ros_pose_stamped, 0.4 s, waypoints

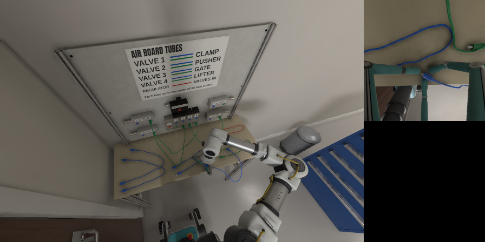R 443 -249 -18, 0 0 -100, -53 -85 0, 24, tips 0 -18 167, 16 9 167, -16 10 168. Base. Head -16 53. Camera 214 -30 868, 57 -17 -80, -28 -96 0
pose: {position: {x: 0.4430, y: -0.2489, z: -0.0182}, orientation: {x: -0.961, y: 0.277, z: 0.000, w: 0.000}}
gripper: {position: 0.0236}
thumb: {thumb_x: 0.0000, thumb_y: -0.0179, thumb_z: 0.1670}
index: {index_x: 0.0158, index_y: 0.0087, index_z: 0.1670}
middle: {middle_x: -0.0160, middle_y: 0.0096, middle_z: 0.1676}
base: {forward: 0.0000, left: 0.0000, turn_left: 0.000}
head: {pan: -0.287, tilt: 0.930}

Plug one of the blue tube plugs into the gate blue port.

pose: {position: {x: 0.4451, y: -0.2653, z: 0.0242}, orientation: {x: -0.951, y: 0.310, z: -0.009, w: 0.019}}
gripper: {position: 0.0241}
thumb: {thumb_x: 0.0000, thumb_y: -0.0179, thumb_z: 0.1669}
index: {index_x: 0.0152, index_y: 0.0080, index_z: 0.1666}
middle: {middle_x: -0.0162, middle_y: 0.0100, middle_z: 0.1674}
head: {pan: -0.288, tilt: 0.931}
